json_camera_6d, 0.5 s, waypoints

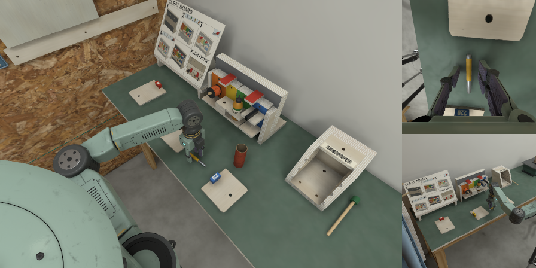R -28 85 899, 3 61 79, 69 -59 43, 40. Base. Camera 784, -3 -61 -79
{"arm": {"position": [-0.028, 0.085, 0.899], "rotation": [-0.728, -0.528, 0.438, 0.685, -0.586, 0.432], "gripper": 0.040}, "base": [0.000, 0.000, 0.000]}

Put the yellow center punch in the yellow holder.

{"arm": {"position": [-0.028, 0.089, 0.902], "rotation": [-0.728, -0.528, 0.438, 0.685, -0.587, 0.431], "gripper": 0.000}, "base": [0.000, 0.000, 0.000]}
